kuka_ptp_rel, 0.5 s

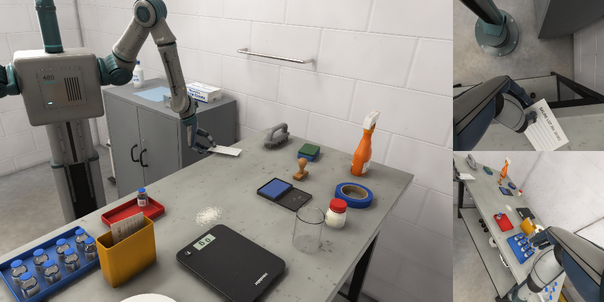R joints 147 72 61 104 -33 -89 13, 489 -250 324, 0 0 -100, 71 70 0, 93, tips 15 -10 122, 21 103 119, 4 105 123, -13 105 119, -28 101 98. L joints 149 17 -37 136 -10 14 -163, 331 494 6, 53 68 -50, 30 40 87, 8, tips 15 -36 122, 21 -60 122, 4 -58 122, -12 -53 120, -28 -55 107. Torso joints 843. Camera 1396 -60 591, -77 45 -45, 50 87 2

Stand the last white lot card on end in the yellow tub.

R: PTP_REL {A1 0.03, A2 0.00, A3 0.01, A4 0.05, A5 -0.01, A6 -0.01, A7 0.06}
L: PTP_REL {A1 0.25, A2 -0.04, A3 -0.12, A4 0.06, A5 -0.02, A6 -0.18, A7 0.00}
L: GRIP(2.1)
L: SET_thumb({thumb_x 0.2, thumb_y -3.4, thumb_z -0.8})
L: SET_index({index_x 0.0, index_y -4.7, index_z 1.0})
L: SET_middle({middle_x 0.0, middle_y 3.1, middle_z 0.2})
L: SET_ring({ring_x 0.0, ring_y -4.2, ring_z 0.1})
L: SET_little({little_x 0.9, little_y -1.7, little_z 0.3})
